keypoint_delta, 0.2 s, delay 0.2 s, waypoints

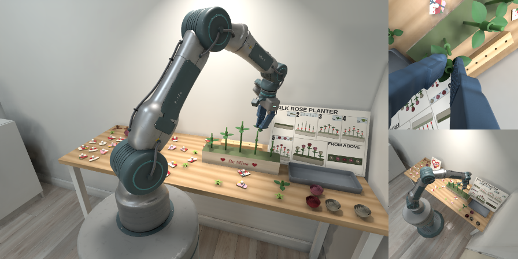R 295 379 869, -5 99 16, -29 -17 94, 12. Base. Camera 600, -1 41 91, 100 2 0

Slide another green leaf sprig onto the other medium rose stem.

R501501501497497512504501489 B501499500
